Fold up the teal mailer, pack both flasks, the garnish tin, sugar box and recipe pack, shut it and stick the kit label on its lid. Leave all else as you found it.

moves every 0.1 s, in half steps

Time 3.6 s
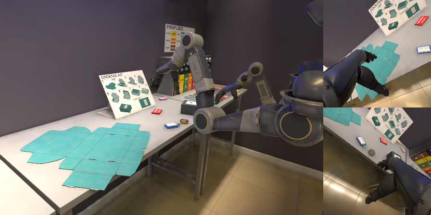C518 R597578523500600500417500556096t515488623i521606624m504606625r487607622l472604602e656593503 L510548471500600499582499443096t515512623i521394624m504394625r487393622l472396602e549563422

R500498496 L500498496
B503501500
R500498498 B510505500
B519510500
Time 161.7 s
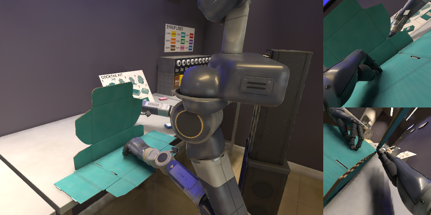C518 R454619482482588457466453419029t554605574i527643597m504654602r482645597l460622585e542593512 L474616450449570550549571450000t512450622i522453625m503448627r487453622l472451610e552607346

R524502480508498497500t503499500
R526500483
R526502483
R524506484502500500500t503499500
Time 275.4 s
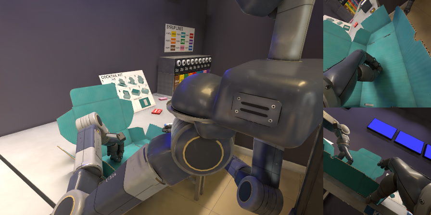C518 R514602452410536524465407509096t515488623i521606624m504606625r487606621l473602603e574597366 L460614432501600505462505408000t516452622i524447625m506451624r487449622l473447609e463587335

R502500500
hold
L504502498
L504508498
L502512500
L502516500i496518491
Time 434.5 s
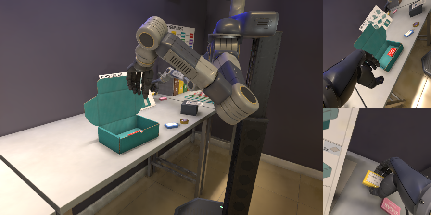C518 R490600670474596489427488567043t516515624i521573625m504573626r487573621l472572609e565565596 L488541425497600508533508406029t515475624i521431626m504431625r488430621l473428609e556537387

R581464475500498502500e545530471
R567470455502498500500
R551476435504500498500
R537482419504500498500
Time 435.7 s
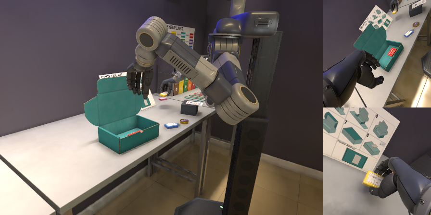C518 R512589620478597501426483565043t515515624i521573625m504573626r487573621l472571609e589579554 L488541425497600508533508406029t515475624i521431626m504431625r488430621l473428609e556537387

R499494411504498500500
R494496411504498500500
R492498411504498502500
R490498410504498502500e543484454
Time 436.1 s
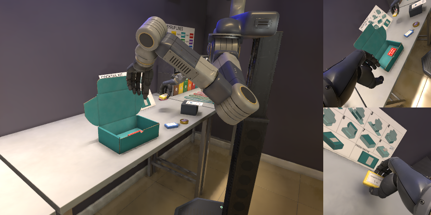C518 R511589600477597504426480564043t515515624i521573625m504573626r487573621l472571609e599577542 L487541425497600508533508406029t515475624i521431626m504431625r488430621l473428609e556537387

R490498410504498500500
R489496412504498500500
R490498410504498502500
R491498413
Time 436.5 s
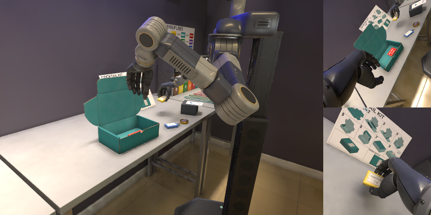C518 R508588580476597507425477563043t515515624i521573625m504573626r487573621l472571609e608573535 L487541425497600508533508406029t515475624i521431626m504431625r488430621l473428609e556537387

R493498413502498500500
R491500413504498500500e521488492
R490500410504498502500
R490498410504498502500t500519497i500492499r500498500l501499500
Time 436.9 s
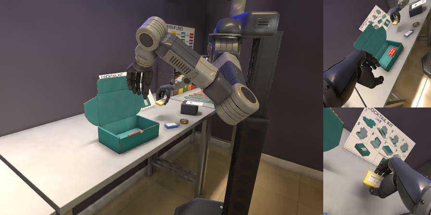C518 R505588560475596509425474561043t515515624i521573625m504573626r487574621l472571609e613570533 L488541425497600508533508406029t515475624i521431626m504431625r488430621l473428609e556537387

R487498412504498500500
R483500414e475514509
R479500415498500502500
R471500418492500501500e455512489
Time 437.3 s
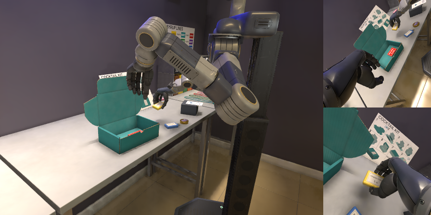C518 R501588541474596510425473561043t515515624i521573625m504573626r487574622l472571609e609573535 L488541425497600508533508406029t515475624i521431626m504431625r488430621l473428609e556537387

R464500422488502501500
R462500422488502501500
R460498419488500501500
R458496421486500500500
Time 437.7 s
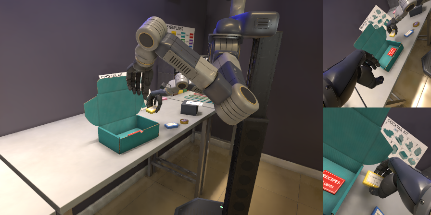C518 R492588523475597502426480564043t515515624i521573625m504573626r487574622l472571609e600570523 L487541425497600508533508406029t515475624i521431626m504431625r488430621l473428609e556537387

R458496423486502502500
R458498423486502502500t501519497i500491498
R458500423488500501500
R456506427488500501500
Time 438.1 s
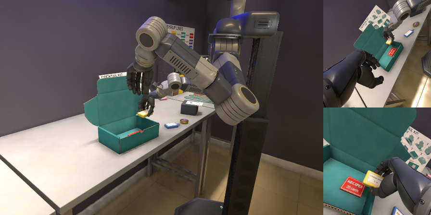C518 R482588505475596493427486567043t515515624i521573625m504573626r487574622l472571609e592562509 L488541425497600508533508406029t515475624i521431626m504431625r488430621l473428609e556537387

R455510431490502503500
R461514448494502501500
R469514469
R485508488
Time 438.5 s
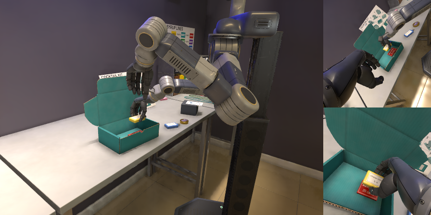C518 R473592495474596490428488568043t515515624i521573625m504573626r487574622l472571609e583556503 L487541425497600508533508406029t515475624i521431626m504431625r488430621l473428609e556537387

R498502498
hold
hold
hold
hold
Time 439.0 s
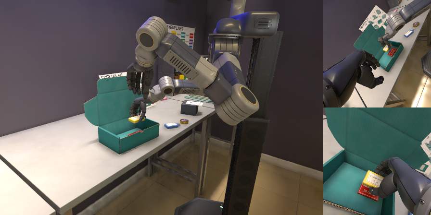C518 R473592495474596489428488568043t515515624i521573625m504573626r487574622l472571609e583556503 L488541425497600508533508406029t515475624i521431626m504431625r488430621l473428609e556537387

R502520502498500500500
R502542504
R502548504e496518520
R502544502
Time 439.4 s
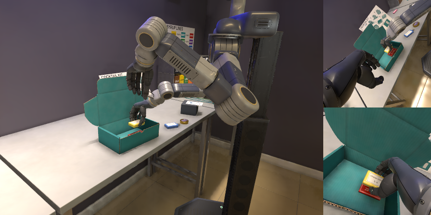C518 R473599495474596489428489568043t515515624i521573625m504573626r487574622l472571609e582559505 L487541425497600508533508406029t515475624i521431626m504431625r488430621l473428609e556537387

R502540502
R502536500
R504532500
R504528502
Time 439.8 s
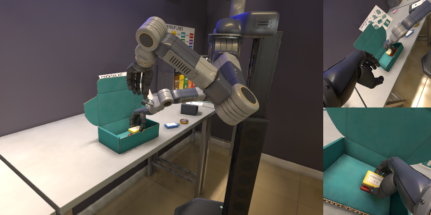C518 R473608495474596489428489568043t515515624i521573625m504573626r487574622l472571609e582561508 L487541425497600508533508406029t515475624i521431626m504431625r488430621l473428609e556537387

R502522504
R502516502
R504508500
hold
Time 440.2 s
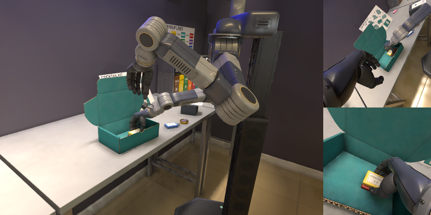C518 R473611495474596489428488568043t515515624i521573625m504573626r487574622l472571609e581562509 L488541425497600508533508406029t515475624i521431626m504431625r488430621l473428609e556537387

hold
hold
R502498502
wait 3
R504500500t500512499i500495499m500497499r500499500
R504502500t500502500i500499500m500499500
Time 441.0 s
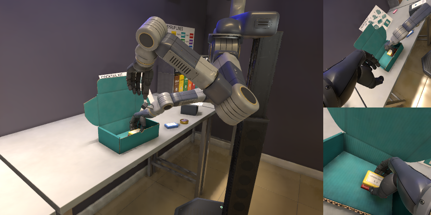C518 R473611495474596489428489568044t516514624i521574625m504574626r487574622l472571609e581562509 L488541425497600508533508406029t515475624i521431626m504431625r488430621l473428609e556537387

Rt500499500i500501500m500501500r500501500l500501500
R504500500t500498500i500502500m500502500r500503500l500503500
R504494500t500497500i500503500m500504500r500504500l500505500
R504484500t500494500i500507500m500508500r500508500l499509500
R502468502t499489500i500513500m500514500r500514500l501514500
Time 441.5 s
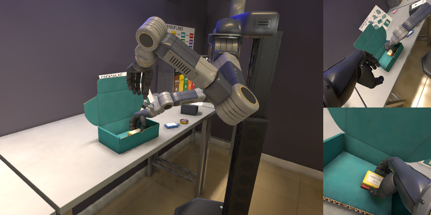C518 R473610495474596489428489568053t516511624i521578625m504579626r487579622l472577610e582561508 L487541425497600508533508406029t515475624i521431626m504431625r488430621l473428609e556537387

R504454502t499493500r500511500l501512500
R504434504
R507418509t500501500i500501500m500500499r500501500l500503499
R525426527502500500500
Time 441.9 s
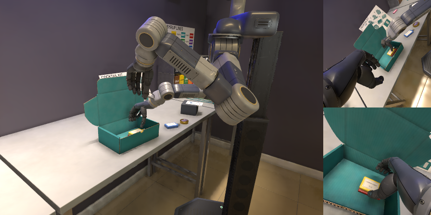C518 R474596496474596488428489568070t515504625i521589625m504589626r487589622l473588609e583558505 L488541425497600508533508406029t515475624i521431626m504431625r488430621l473428609e556537387

R543444545504500500500m500500499r500499500l500502499
R549470564508498499500t500505500i500498500m500499500e539524528
R550488576510498499500t500502500i500499500r500498500l500501500
R548498580512498499500t500504500i500498500m500498500
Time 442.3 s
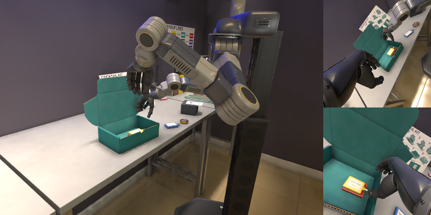C518 R483589509474596493427485567065t515507625i521587626m504588625r487588622l473587610e592562510 L488541425497600508533508406029t515475624i521431626m504431625r488430621l473428609e556537387

R548500580512498499500t500499500i499500500m500500501l499502499
R546502579512498499500i500499500m500499500
R548502580514498500500t500500499r500499500l500499500e532536572
R548502580514498500500t500505500i500498500m500498500
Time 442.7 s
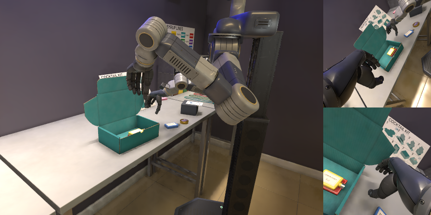C518 R493589526474597502426479564064t515507624i521586626m504587625r487587622l473589609e601570524 L487541425497600508533508406029t515475624i521431626m504431625r488430621l473428609e556537387

R548500582512498499500t500501500i499500500m500499500
R544498581510500499500i500499500
R539498583510500497500
R531502586507502495500
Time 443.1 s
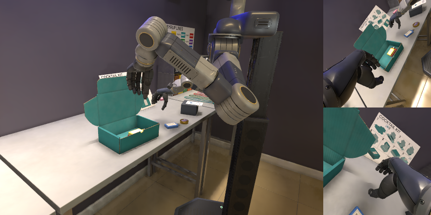C518 R502589544474596510425474561062t515509624i521585626m504586625r487587622l473588609e609573538 L488541425497600508533508406029t515475624i521431626m504431625r488430621l473428609e556537387

R523502589500506496500r500499500
R516500592498508496500
R516502592499508494500
R516502594498506496500
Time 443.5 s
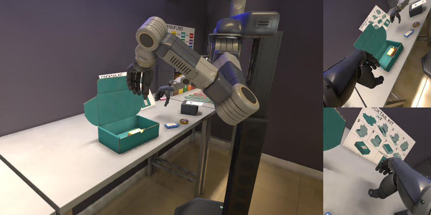C518 R506589564479597510427477564062t515509624i521585626m504586625r487586622l473588609e611572536 L488541425497600508533508406029t515475624i521431626m504431625r488430621l473428609e556537387

R516500594498506496500t500501500l500499500
R516500592498508496500m500499500
R516500592498508496500
R516500592498508496500
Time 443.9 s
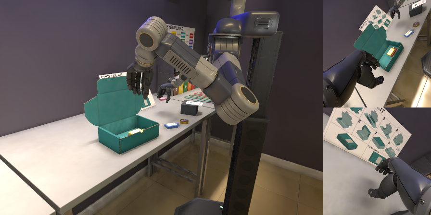C518 R509590584482598510429481568061t515509624i521585626m504585625r487586622l473587609e606574537 L488541425497600508533508406029t515475624i521431626m504431625r488430621l473428609e556537387

R516502592496506496500i500499500r500499500
R516502592496506496500
R516500592498508496500
R514502592498508496500
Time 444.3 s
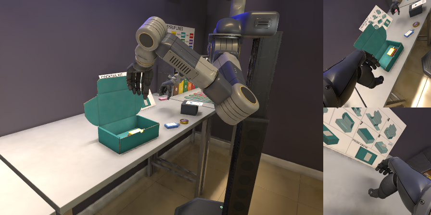C518 R512590604486599508432485572060t515509624i521584626m504585625r487585622l473587609e597578544 L487541425497600508533508406029t515475624i521431626m504431625r488430621l473428609e556537387

R514504592498506496500
R510508592498506496500
R504512591497508494500
R500514593497508494500
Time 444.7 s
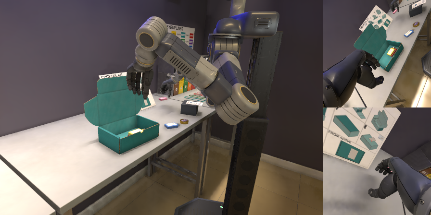C518 R514592624491599507436489576060t515509624i521584626m504585625r487585622l473587609e588580556 L488541425497600508533508406029t515475624i521431626m504431625r488430621l473428609e556537387

R498514592496506496500
R498514592496506496500e474492570
R498514590496506496500
R500514591496508496500
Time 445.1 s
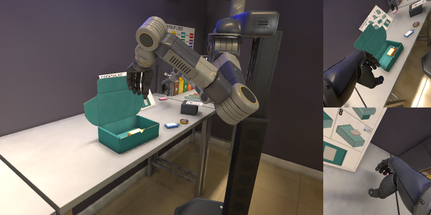C518 R513595644495600503439494579060t515509624i521584626m504585625r487585622l473587609e582578571 L487541425497600508533508406029t515475624i521431626m504431625r488430621l473428609e556537387

R498516590498508496500
R496518590498506496500
R494518590498504496500
R494520590
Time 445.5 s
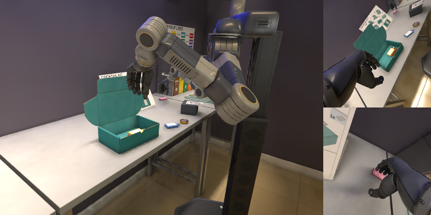C518 R512599664499600501442499582060t515509624i521584626m504585625r487585622l473587609e576573586 L488541425497600508533508406029t515475624i521431626m504431625r488430621l473428609e556537387

R495524584500502500500
R495522566
R495514548
R497506524
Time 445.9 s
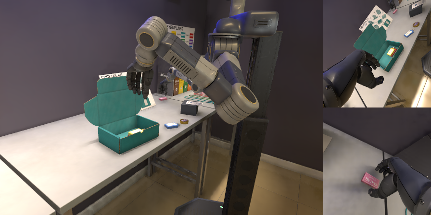C518 R510604679499600500443500582060t515509624i521584626m504585625r487585622l473587609e572567596 L488541425497600508533508406029t515475624i521431626m504431625r488430621l473428609e556537387

hold
R502500498
hold
R502502498
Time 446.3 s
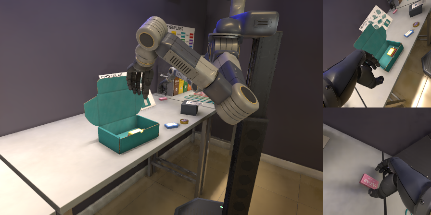C518 R510604680499600501443499582060t515509624i521584626m504585625r487585622l473587609e572567597 L488541425497600508533508406029t515475624i521431626m504431625r488430621l473428609e556537387

R502514498
R502524498502500500500
R502528498
R502524498
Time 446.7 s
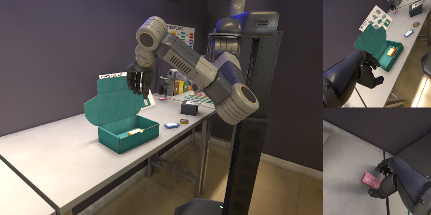C518 R510609680499600502443498582060t515509624i521584626m504585625r487585622l473587609e572568595 L488541425497600508533508406029t515475624i521431626m504431625r488430621l473428609e556537387

R502524498
R502522500
R502518500
R502516500
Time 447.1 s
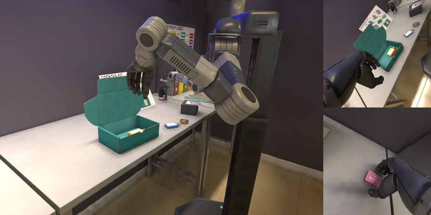C518 R510614680499600502443498582060t515509624i521584626m504585625r487585622l473587609e572568595 L488541425497600508533508406029t515475624i521431626m504431625r488430621l473428609e556537387

R502514500
R502510500
hold
hold
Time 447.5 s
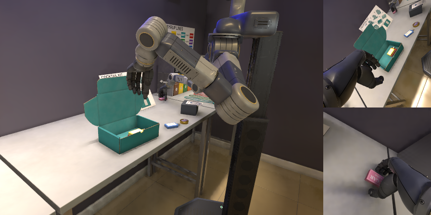C518 R510616680499600502443498582060t515509624i521584626m504585625r487585622l473587609e572568595 L488541425497600508533508406029t515475624i521431626m504431625r488430621l473428609e556537387

hold
Rt500505500i500495500m500495500r500495500l500495500
R500498500500502500500
Rt500505500i500495500m500495500r500495500l500496500
Rt500504500i500495500m500495500r500495500l500496500
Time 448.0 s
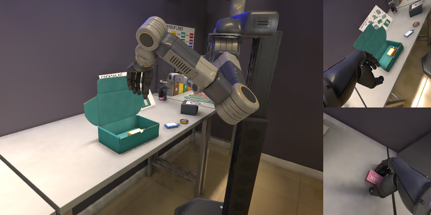C518 R510616680499600502444498583050t515514624i521579626m504579625r487580622l473582609e572568595 L488541425497600508533508406029t515475624i521431626m504431625r488430621l473428609e556537387

Rt500504500i500495500m500495500r500495500l500495500
Rt500504500i500495500m500495500r500494500
Rt500504500i500494500m500495500r500494500l500496500
Rt500504500i500494500m500495500r500494499l500495500
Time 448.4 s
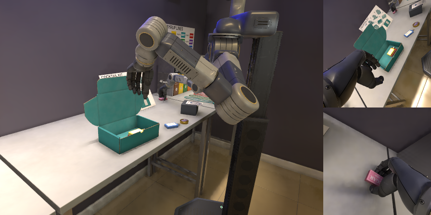C518 R510616680499600502444498583038t515519624i521572626m504573625r487572622l473576609e572568595 L488541425497600508533508406029t515475624i521431626m504431625r488430621l473428609e556537387

Rt500504500i500494500m500495500r500494500
Rt500504500i500494500m500495500r500494500l500495500
Rt500499500i500499500m500495500r500495500l500495500
Rm500495500r500501499l500495500
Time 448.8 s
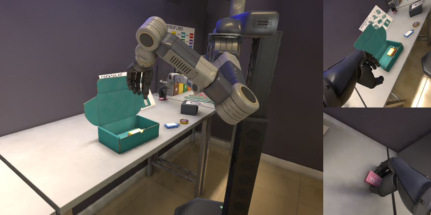C518 R510616680499600502444498583034t516519625i521568626m504567626r487567622l473569609e572568595 L488541425497600508533508406029t515475624i521431626m504431625r488430621l473428609e556537387

Rt500508499i500495499m500500499r500498499l500494500
Rt500517497i500492498m500500499
Rt501521495i500490497m500498498r500498500
Rm500496499
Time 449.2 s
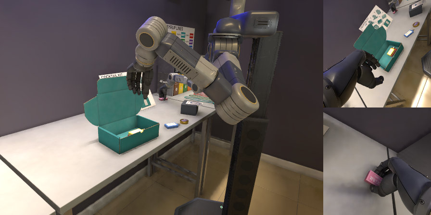C518 R510616680499600502444498583031t516522624i521568626m504568625r487567622l472564609e572568595 L488541425497600508533508406029t515475624i521431626m504431625r488430621l473428609e556537387

R502498500i499488497m500495499r501497499l500499500
R502492500498498500500t500518496
R502484498
R502470498
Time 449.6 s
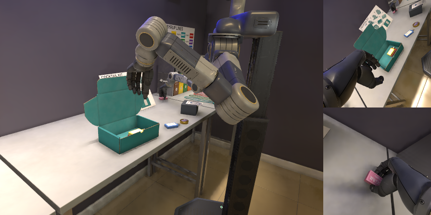C518 R510614679500600501443499582031t516522624i521567626m504568625r488567621l472563609e572568595 L488541425497600508533508406029t515475624i521431626m504431625r488430621l473428609e556537387

R503458492e508502503
R503452470502498502500
R504452442502496504500
R506462424502496504500
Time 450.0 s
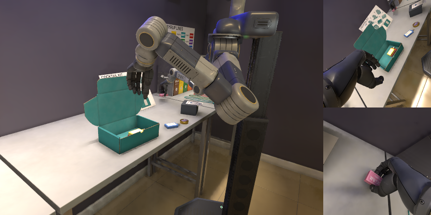C518 R511604671497600502442497581031t516522624i521567626m504567625r488567621l472563609e575571591 L488541425497600508533508406029t515475624i521431626m504431625r488430621l473428609e556537387

R507472418502496502500
R507478414502496502500
R507478414502496504500
R507478414502494504500
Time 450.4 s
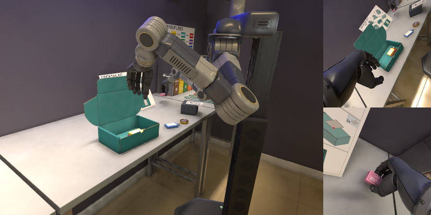C518 R512599653495600504439493579031t516522624i521567626m504567625r488567621l472563609e579576578 L488541425497600508533508406029t515475624i521431626m504431625r488430621l473428609e556537387

R507478414502494504500
R507478412502494504500
R507476412502496502500
R507476412502496502500
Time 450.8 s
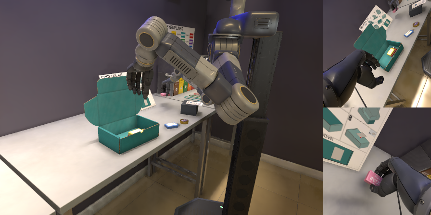C518 R513593633492599506437490577031t516522624i521567626m504567625r488567621l472563609e584579564 L488541425497600508533508406029t515475624i521431626m504431625r488430621l473428609e556537387

R507478416502494504500
R505480416502494504500
R503484416502494504500
R499488415502494504500
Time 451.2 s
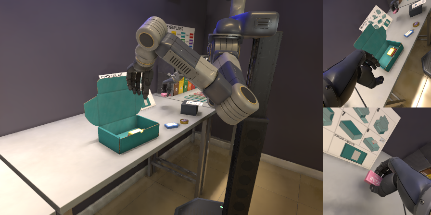C518 R513589615488599508434486574031t516522624i521567626m504567625r488567621l472563609e591579552 L488541425497600508533508406029t515475624i521431626m504431625r488430621l473428609e556537387

R495492415502494502500
R491496415504494502500
R487500414504494504500e537486458
R487500414502494504500t499518496
